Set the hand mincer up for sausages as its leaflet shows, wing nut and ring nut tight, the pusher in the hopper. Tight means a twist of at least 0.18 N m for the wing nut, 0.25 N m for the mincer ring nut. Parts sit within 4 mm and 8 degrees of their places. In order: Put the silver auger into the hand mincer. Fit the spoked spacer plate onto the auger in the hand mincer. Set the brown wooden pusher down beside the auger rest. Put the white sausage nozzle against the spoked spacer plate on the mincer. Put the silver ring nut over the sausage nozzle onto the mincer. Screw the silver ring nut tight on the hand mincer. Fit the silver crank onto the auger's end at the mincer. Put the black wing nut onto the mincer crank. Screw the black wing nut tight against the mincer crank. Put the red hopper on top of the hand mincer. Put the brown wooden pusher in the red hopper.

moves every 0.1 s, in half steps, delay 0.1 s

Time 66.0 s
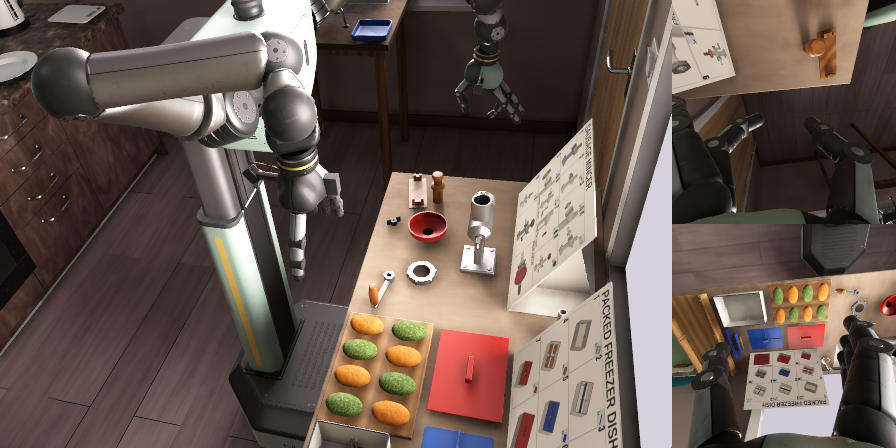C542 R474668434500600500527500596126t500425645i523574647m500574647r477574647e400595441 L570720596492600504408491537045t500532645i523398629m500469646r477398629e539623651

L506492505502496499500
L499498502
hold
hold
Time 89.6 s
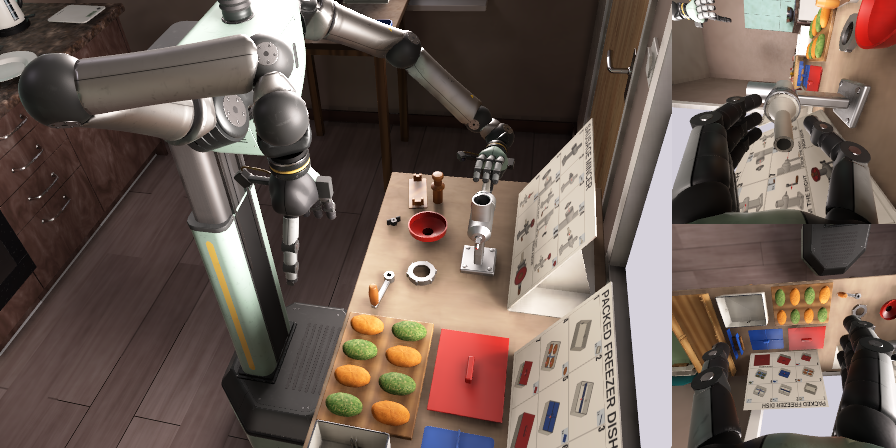C542 R472668432500600500525500597126t500425645i523574647m500574647r477574647e397595437 L569751553467497406499600497056t500536647i523460649m500462649r477459650e525696640

Lt500528496i500464485r500460481
Lt500517496i500483490m500488497
Lt500509497i500490493r500488491
Li500492494
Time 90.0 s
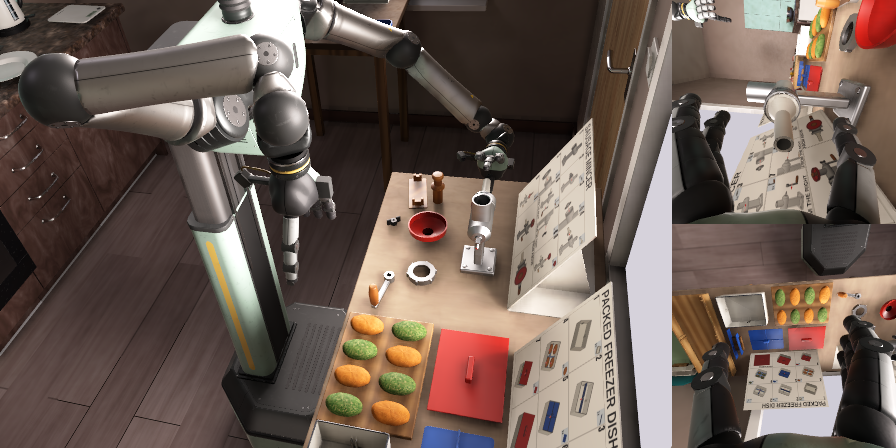C542 R472668432500600500525500597126t500425645i523574647m500574647r477574647e397595437 L569751553467497406499600497126t500572647i523406636m500428647r477404634e525696640

L497498503t500500499m500501500
L489498513t500496500m500505500
L480498528t500492500i500499499m500508500
L472498543t500490500m500510500
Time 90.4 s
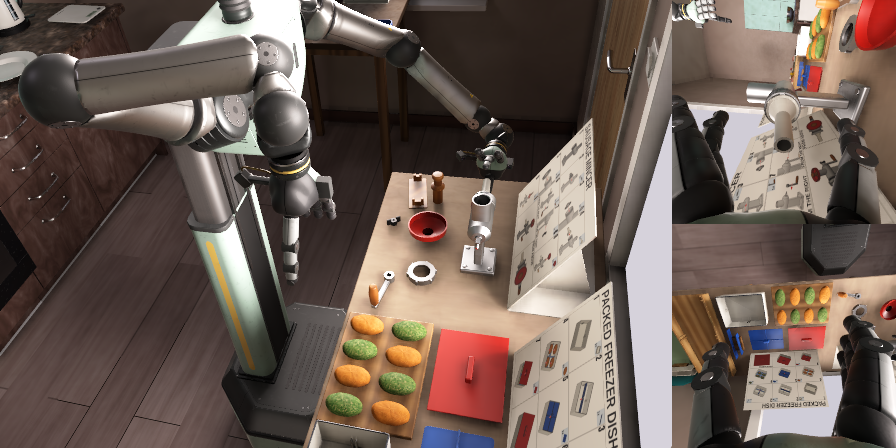C542 R472668432499600500525500597126t500425645i523574647m500574647r477574647e397595437 L568751554467497406499600497126t500573645i523398629m500428647r477398629e525695641

L462498545504500499500t500490499m500510499
L454496514523500494500t500492499m500510499
L450494474541500491500t500493499m500503499
L448494454551500489500t500494500m500504500e541386522
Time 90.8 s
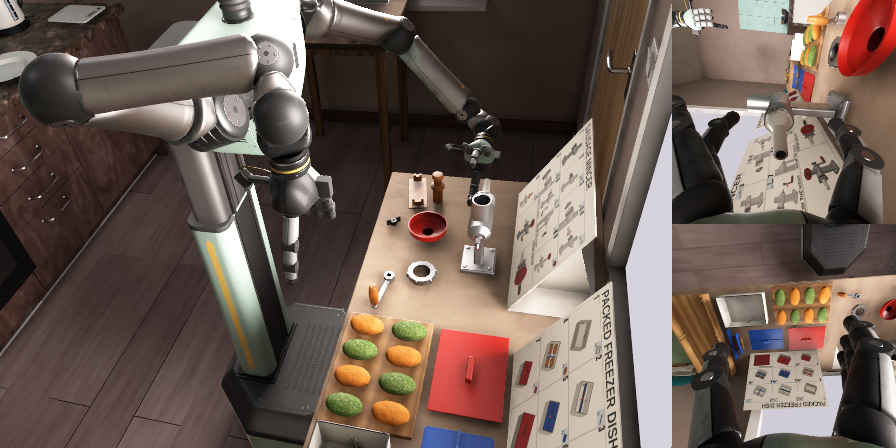C542 R472668432499600500525500597126t500425645i523574647m500574647r477574647e397595437 L561750561467505406501600505102t500562645i523397629m500442647r477398629e523688653

L450498445555500488500t500502501i500501501m500507501
L454498444555498488500t500492502i500504503m500524500r500503503
L452502444555498488500t500501500i500501500m500501500r500499500
L452504444555496488500t500497499i500499499
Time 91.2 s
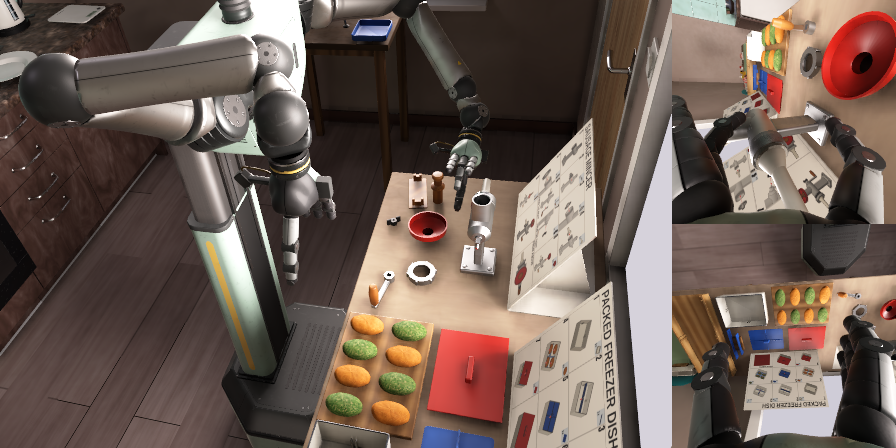C542 R472668432499600500525500597126t500425645i523574647m500574647r477574647e397595437 L550751548470543415509590543089t500559646i523399630m500452647r477398630e531666655

L454508442555494488500
L456514443553492488500e542454402
L456518441552490486500
L454524442552488486500
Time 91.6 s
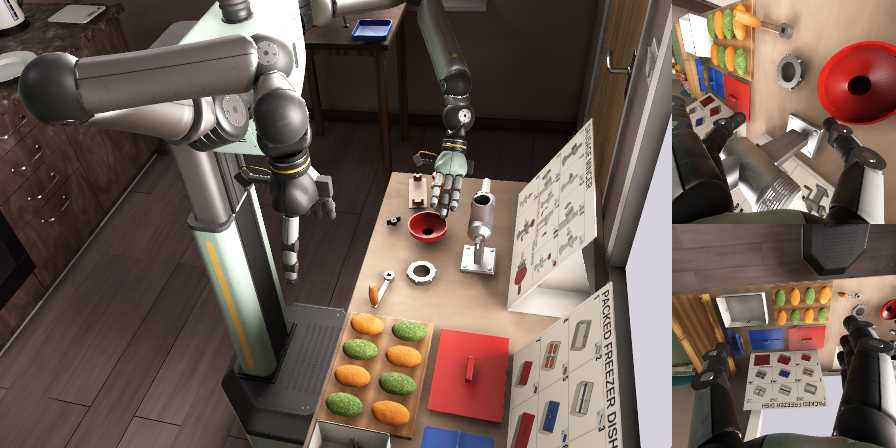C542 R472667432499600500525500597126t500425645i523574647m500574647r477574647e397594437 L540754536478576438512565575091t500556645i523397629m500447647r477398630e539655641

L454530442552484486500
L456538443554482486500e503492309
L457546447552482486500e480504309
L464542458541484489500e467516345
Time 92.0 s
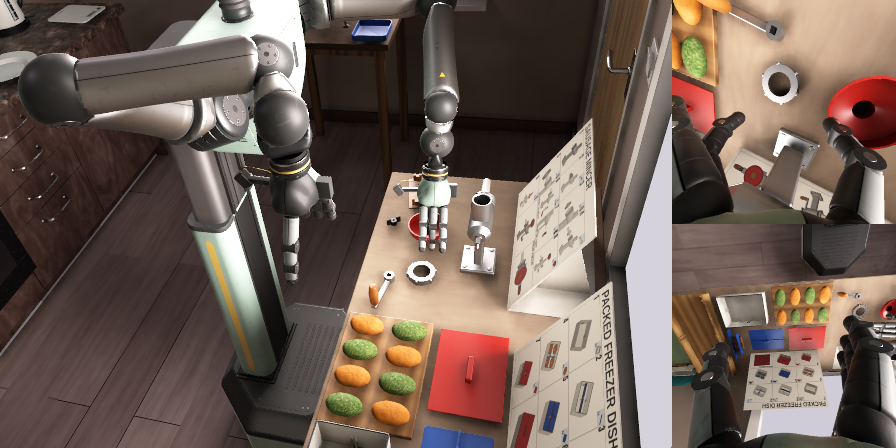C542 R472668432499600500525500597126t500425645i523574647m500574647r477574647e397595437 L531762524492596472507529596091t500556645i523397629m500447647r477399630e544651606

L473532468529486492500
L481526482522490496500
L487516489514494496500
L493508496508496498500
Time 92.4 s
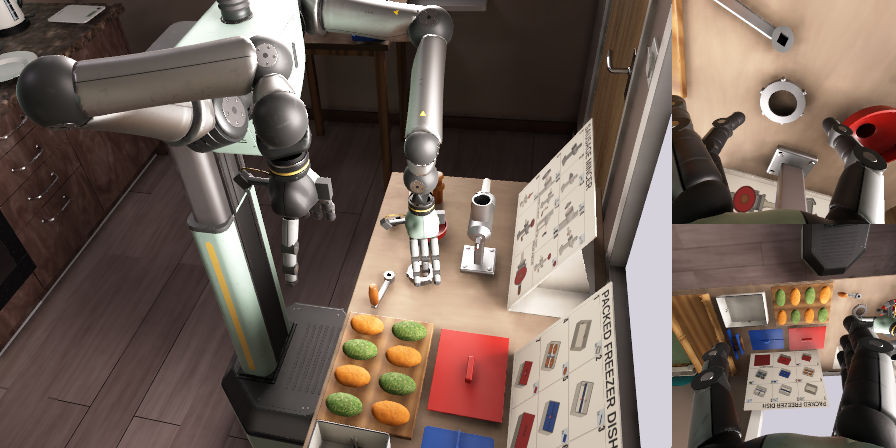C542 R471668432500600500525500597126t500425645i523574647m500574647r477574647e397594437 L525770517499600496498504600091t500556645i523397629m500447647r477399630e537655579

hold
hold
L496506499499510498500
L495514497499518498500
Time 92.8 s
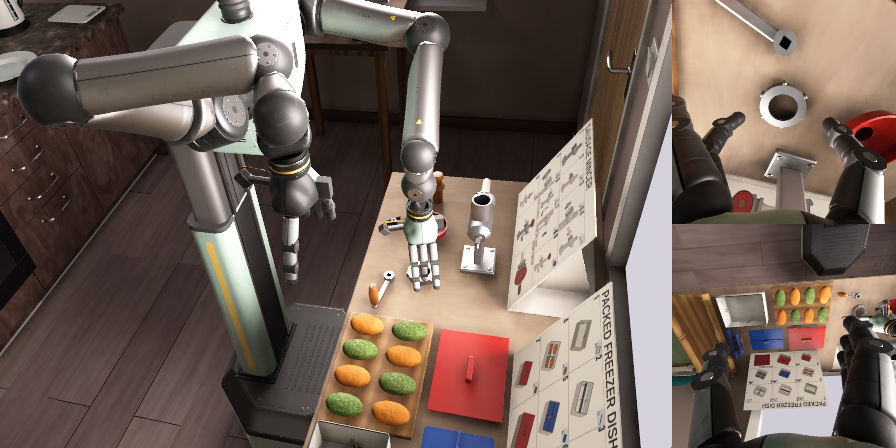C542 R471668432499600500525500597126t500425645i523574647m500574647r477574647e397594437 L524771516500600500496500600091t500556645i523397629m500447647r477399630e535656575

L495526497500522500500e493524489
L495534497500522500500e493538496
L498532499500514500500e492540500
L498526501e492534502
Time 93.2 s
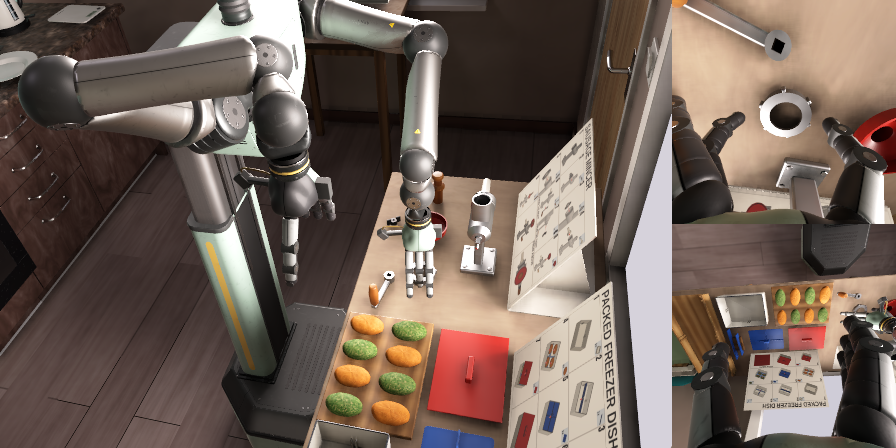C542 R471668432500600500525500597126t500425645i523574647m500574647r477574647e397595438 L523777515500600500511500599091t500556645i523397629m500447647r477399630e534661574

L499522504e495530503
L499516504e497524505
hold
L499502502
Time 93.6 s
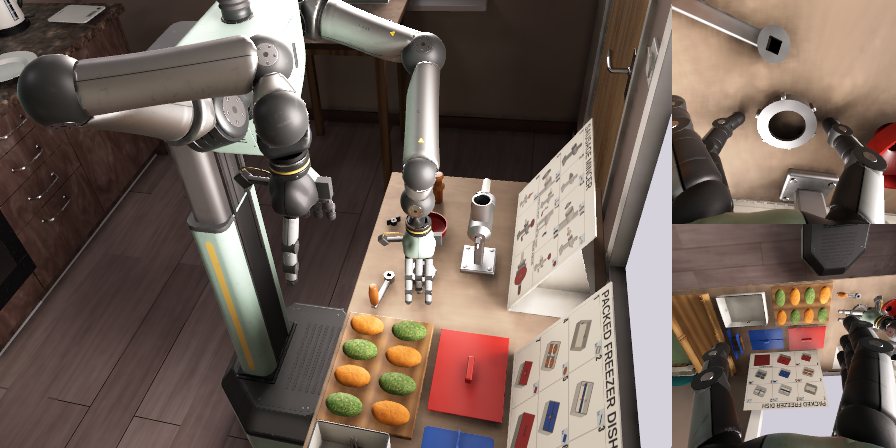C542 R471668432500600500525500597126t500425645i523574647m500574647r477574647e397594437 L524782515500600500513500599091t500556645i523397629m500447646r477399630e533668575

Lm500499500
L499502502500500500500
hold
L499498502
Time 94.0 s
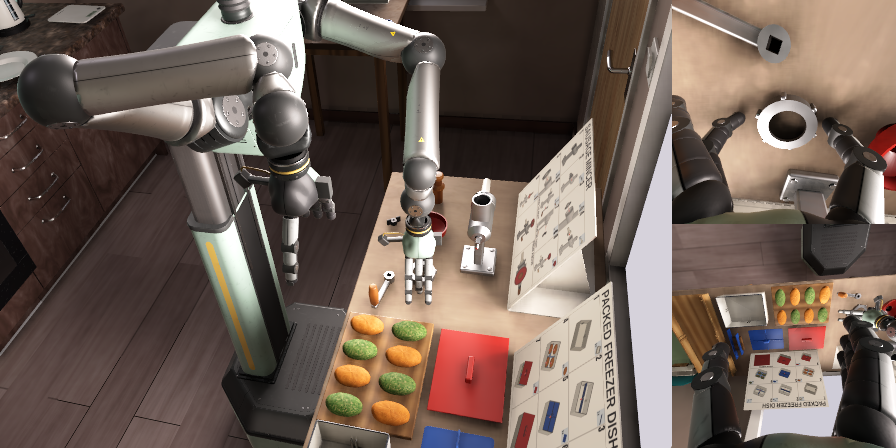C542 R471668432500600500525500597126t500425645i523574647m500574647r477574647e397594437 L524782515500600499513501599091t500555645i523397629m500447646r477399630e533668575

L499488502
L498472501
L498456501500498500500
L499452502500492500500
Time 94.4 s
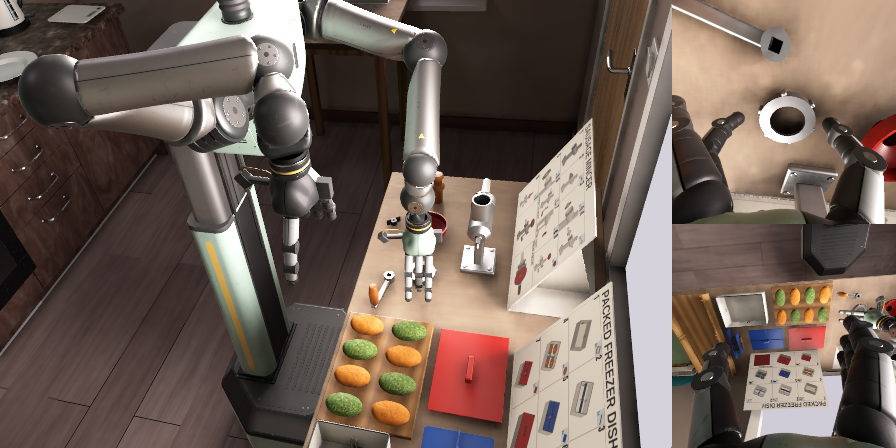C542 R472668432499600500525500597126t500425645i523574647m500574647r477574647e397594437 L524778515500600500513500599092t500555645i523397629m500446646r477399630e533666576

L501466504500482500500
L505484505502474499500
L503514503502478499500
L501536502500488500500
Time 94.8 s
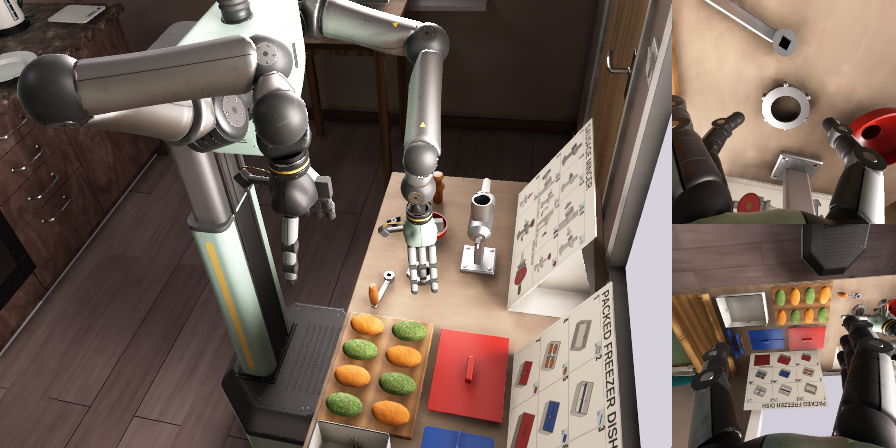C542 R471668432500600500525500597126t500425645i523574647m500574647r477574647e397594437 L525773515500600500499500600092t500555645i523397629m500446646r477399630e535663577

L499538502e491522490
L499528502
L499520502
L499514502
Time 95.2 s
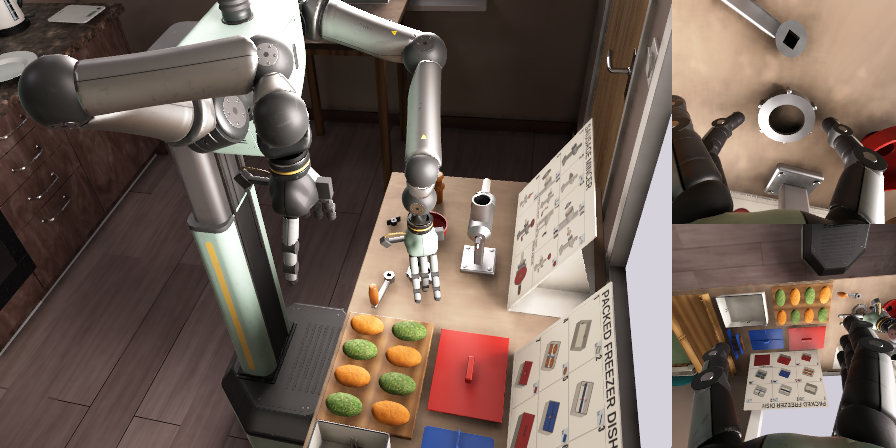C542 R471668432500600500525500597126t500425645i523574647m500574647r477574647e397595437 L524781515500600500496500600092t500555645i523397629m500446646r477399630e533668576

L499506502
hold
hold
L501500504499498498500t500498500m500502500
L501502504499496498500t500495500m500506500
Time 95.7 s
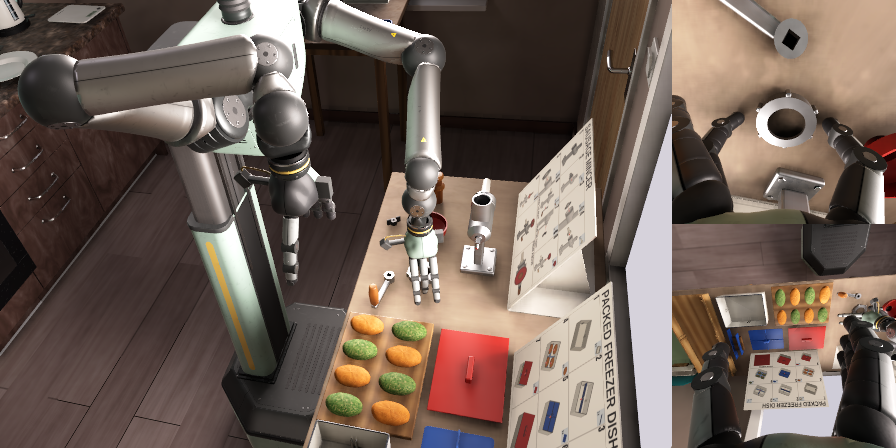C542 R471668432500600500525500597126t500425645i523574647m500574647r477574647e397595437 L524782515500600500496500600092t500555645i523397629m500446646r477399630e533669576

Lt500491500m500509500
Lt500489500m500512500
Lm500513501
Lt500493500m500512501
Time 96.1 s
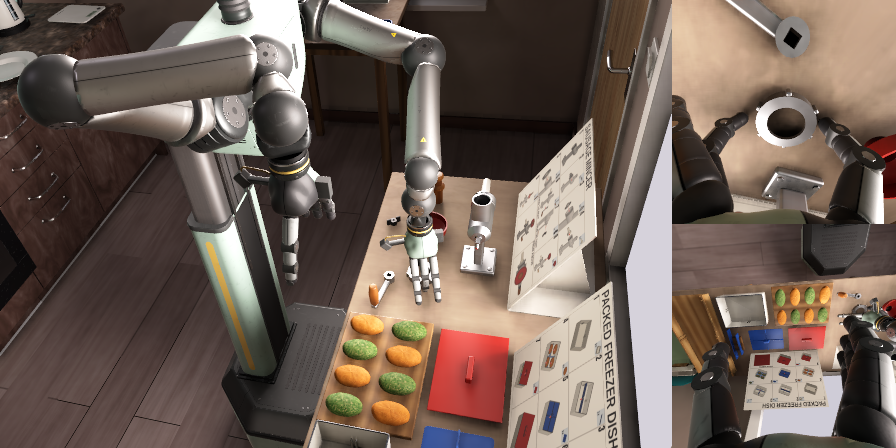C542 R471668432500600500525500597126t500425645i523574647m500574647r477574647e397595437 L525782515501600500494500600080t500550645i523397629m500452646r477399630e533669576

Lt500494500m500506500
Lt500494500m500505500
Lt500493500m500505500
Lt500496500m500505500
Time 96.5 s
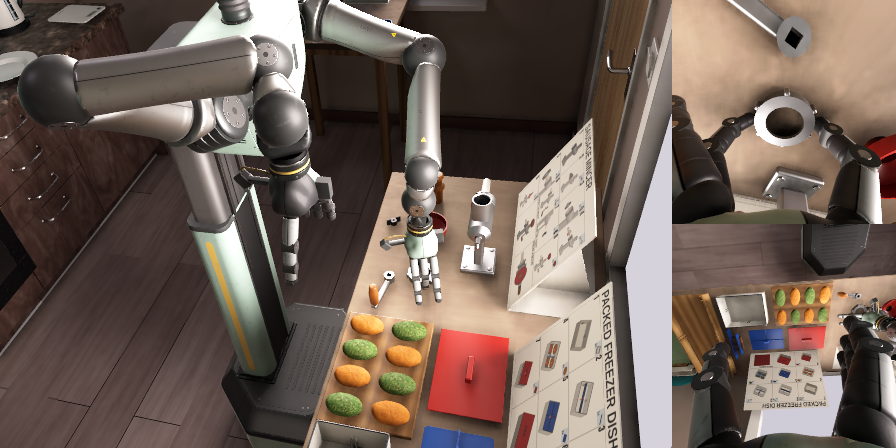C542 R471668432500600500525500597126t500425645i523574647m500574647r477574647e397595437 L525782515501600500494500600066t500543645i523397629m500459646r477399630e533669576

Lt500494499i500502502m500512499r500500499
Lt500486498i500506505m500525496r500503502
Lt500478496m500535491r500506505
Li500506505r500506504
Lt500476495i500506505m500535490r500504503
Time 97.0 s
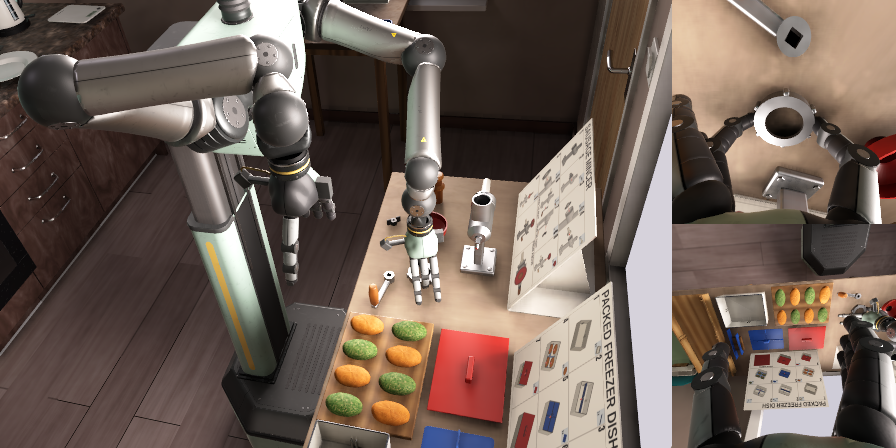C542 R471668432500600500525500597126t500425645i523574647m500574647r477574647e397595437 L525782515501600500494500600061t500541645i523402633m500462646r477405635e533669576

Li500507505r500503502
Li500507505
L499500504
L499488504i500505503r500499499
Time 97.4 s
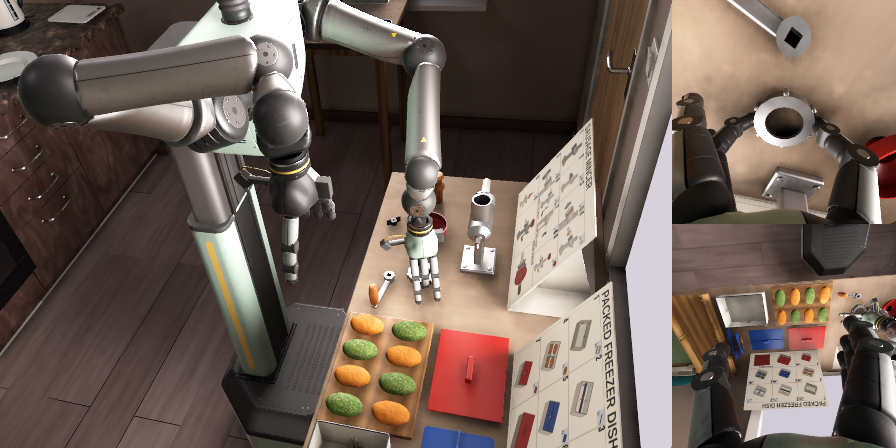C542 R471668432500600500525500597126t500425645i523574647m500574647r477574647e397595437 L525782515501600500494500600061t500540645i523409639m500462646r477412641e533669576

L500474506500500500500
L501458512494498500500
L505450526485494500500i500503502e532464558
L514450554473486499500e544462610
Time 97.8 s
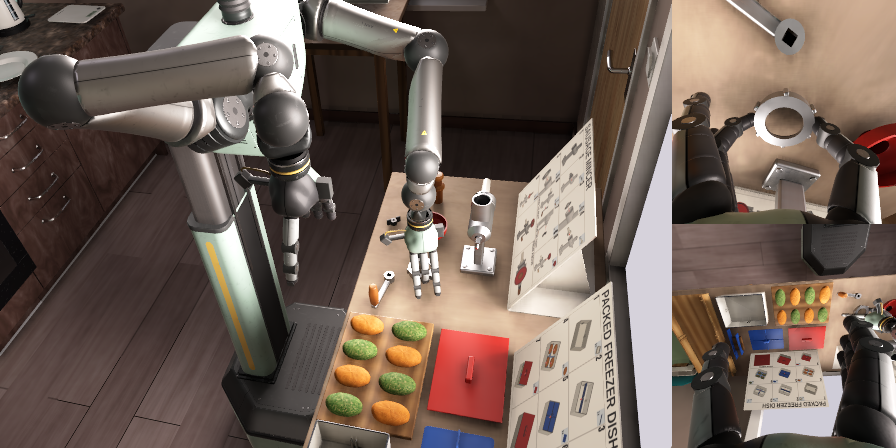C542 R472668432500600500525500597126t500425645i523574647m500574647r477574647e397595437 L525777516501600498493502600061t500540645i523414642m500462646r477415643e535666579

L520452577461478500500e544470666
L521452588455476502500i500500499
L521452588453476502500
L522454583453476504500i500501500
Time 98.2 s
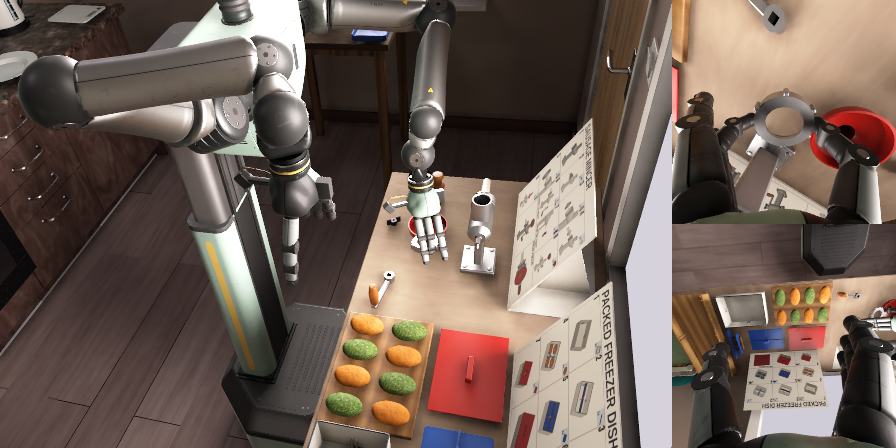C542 R472668432500600500525500597126t500425645i523574647m500574647r477574647e397595438 L529766530504596472480528594061t500540645i523417643m500462646r477416643e543660612

L528458582456476514500i500504502e445506692
L534458582454476522500i500506503e425502677
L542458582452476531500e413500655
L552460586450474544500e411506625
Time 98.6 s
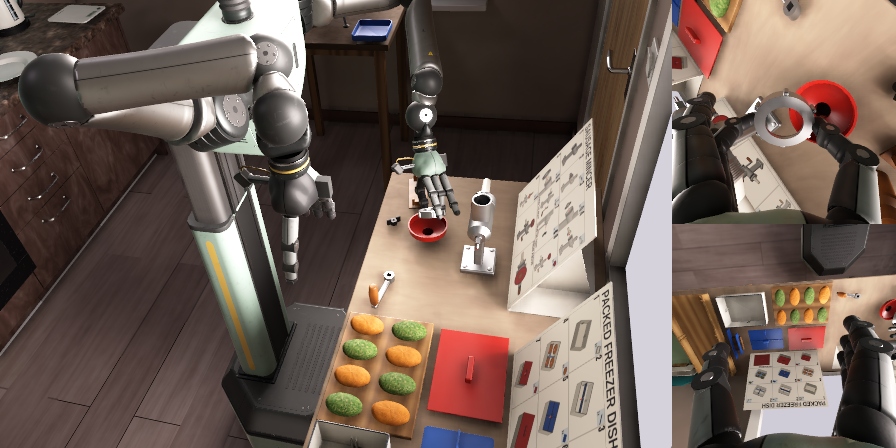C542 R471668432500600500525500597126t500425645i523574647m500574647r477574647e397595437 L536756547504582442460554574061t500540645i523420644m500462646r477416643e532661655

L562466585450474561500e432508580
L568474577456478576500e466514534
L572482562464480584500e498530494
L571494548473482592500e517550469
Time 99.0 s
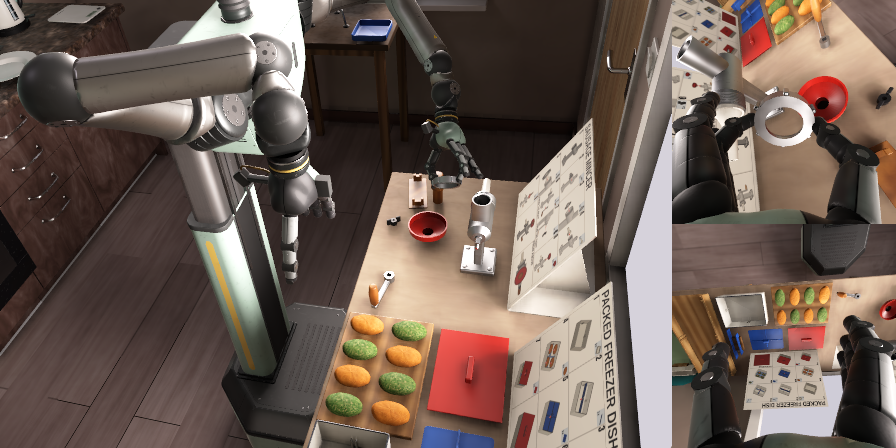C542 R471667433500600500525500597126t500425645i523574647m500574647r477574647e397595437 L548748565488554417425550543061t500540645i523422645m500462646r477416643e518662674

L568502532478484597500e525568448
L565510518484486597500
L561514511490486596500
L557518506494486593500
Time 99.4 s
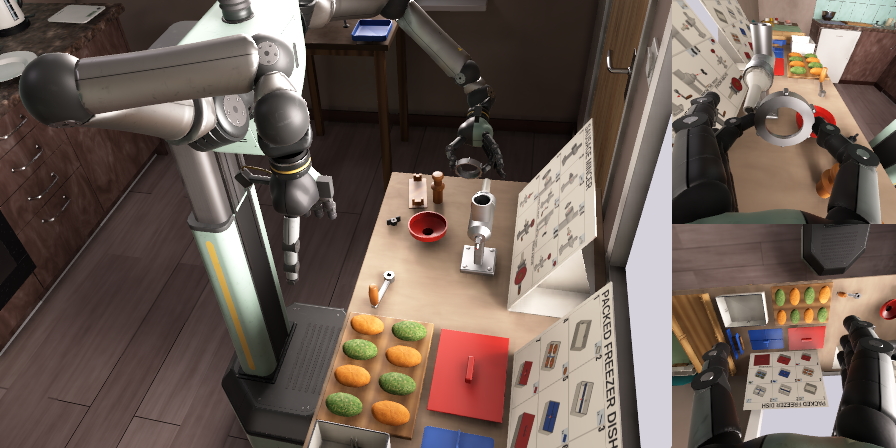C542 R472668432500600500525500597126t500425645i523574647m500574647r477574647e397595437 L565747573470520407405484527061t500540645i523422645m500462646r477416643e523680660

L546518486495488584500
L518512443497492559500
L493504413498494532500e506538438
L479500412499498513500e505526455
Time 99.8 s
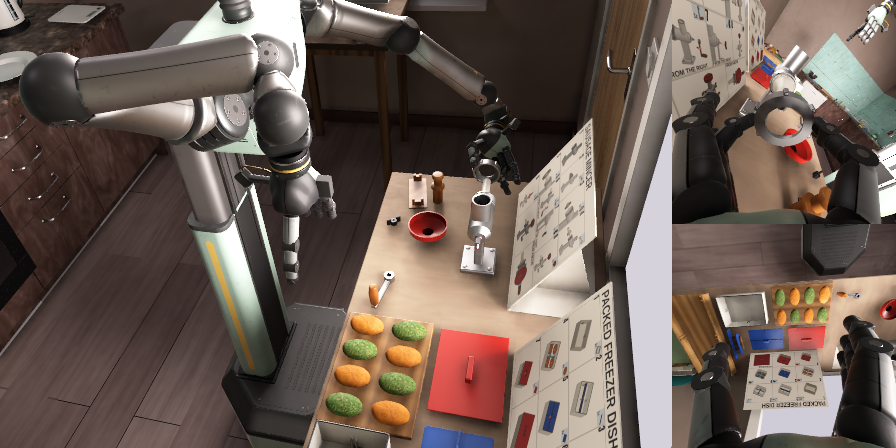C542 R472668432499600500525500597126t500425645i523574647m500574647r477574647e397595437 L573750569471502404423440522061t500540645i523422645m500462646r477416643e525691647

L477498429e500518469
L482498449e499512480
L486498464
L489500476
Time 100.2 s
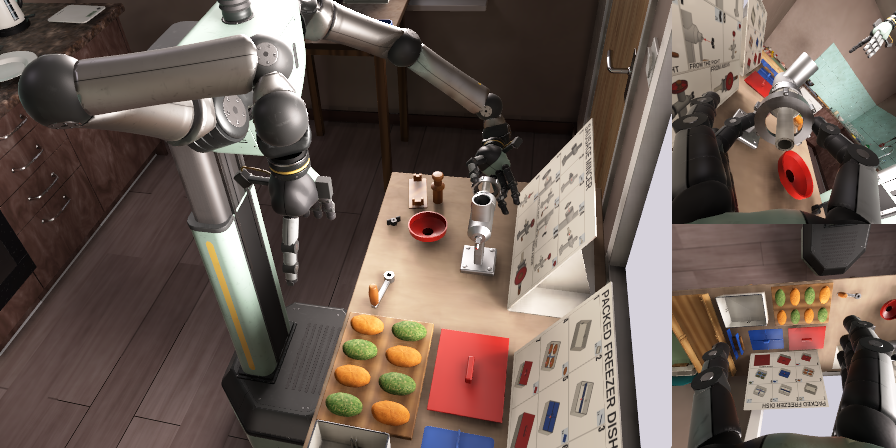C542 R471668432500600500525500597126t500425645i523574647m500574647r477574647e397595437 L570750553472500404426436522061t500540645i523422645m500462646r477416643e525695640

L493498483
hold
hold
L496498501
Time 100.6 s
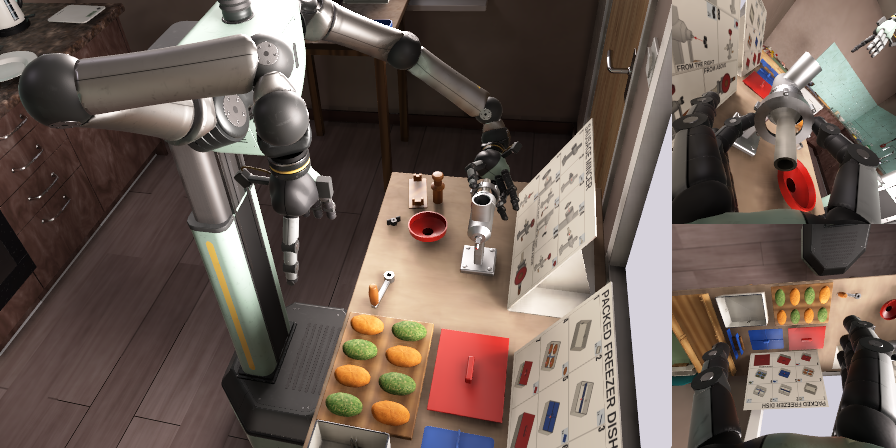C542 R472668432500600500525500597126t500425645i523574647m500574647r477574647e397595437 L569750549472500404426436522061t500540645i523422645m500462646r477416643e525696639

hold
L499498502
hold
L498496499
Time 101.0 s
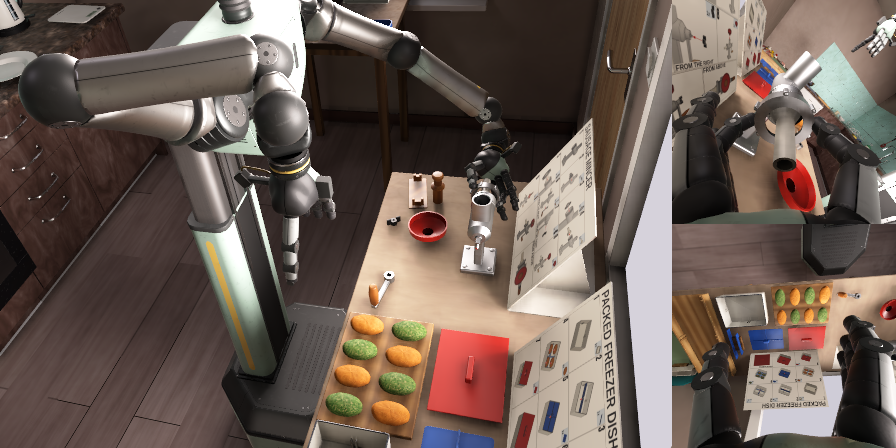C542 R472668432500600500525500597126t500425645i523574647m500574647r477574647e397595437 L568750549472500404426436521061t500540645i523422645m500462646r477416643e525696639

L497494495
L495494495
L494494493
L496496493
